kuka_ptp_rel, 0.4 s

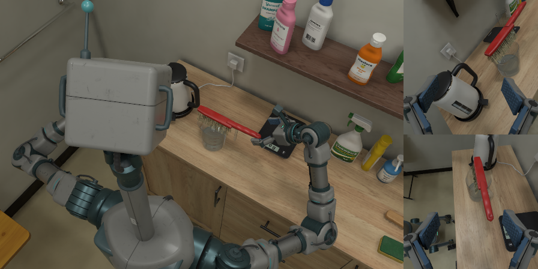R joints 62 39 -22 104 -83 93 -23, 501 -154 339, 18 75 -64, 97 -23 1, 96. L joints 23 69 -6 124 -90 44 -41, 507 265 306, 70 -63 -34, -70 -49 -52, 96. Torso joints 355. Base. Camera -232 -259 1400, 50 22 -84, 42 -91 1

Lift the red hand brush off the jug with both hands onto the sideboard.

R: PTP_REL {A1 3.70, A2 -2.82, A3 -4.84, A4 -5.51, A5 -2.92, A6 2.66, A7 -2.42}
L: PTP_REL {A1 24.27, A2 -12.35, A3 -17.45, A4 -9.42, A5 -0.92, A6 19.79, A7 -1.14}
